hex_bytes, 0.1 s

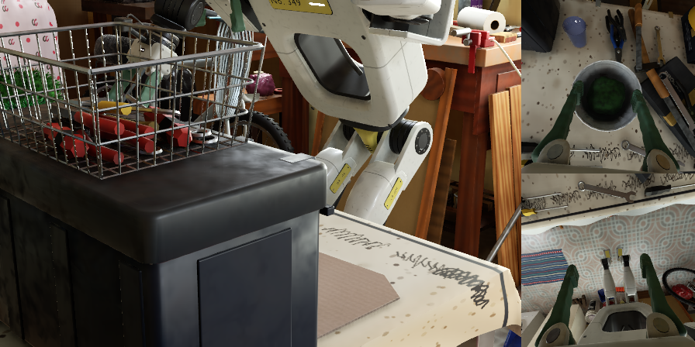R -96 213 1773, 0 100 0, -67 0 74, 124. L -270 348 1420, -47 81 -35, -60 -1 80, 97. Camera 496, 0 30 95, 100 1 0

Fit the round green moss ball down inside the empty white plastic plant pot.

8008008008008008000008137FD712800800800377
